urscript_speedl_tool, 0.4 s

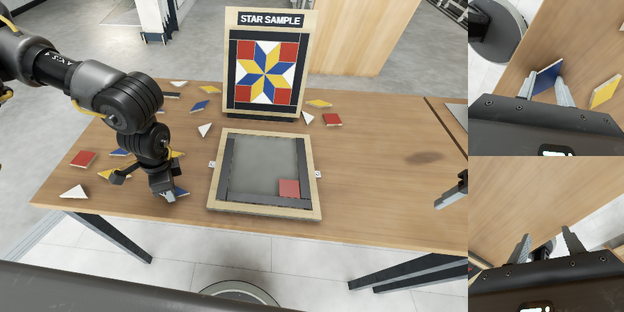R 492 436 188, -1 100 0, 86 0 -52, 62. L -173 506 278, -1 100 0, -31 0 95, 37. Base. Head 8 52. Camera 522, 0 79 62, 100 0 0

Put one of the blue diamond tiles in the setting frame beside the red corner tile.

speedl(in_tool([0.000, 0.000, 0.000, 0.00, 0.00, 0.00]), a=5) # right
rq_move(111) # right
speedl(in_tool([0.000, -0.001, -0.033, 0.00, 0.00, 0.00]), a=5) # left
rq_move(176) # left
set_base([0.000, 0.000, 0.000])
set_head([0.00, 0.00])
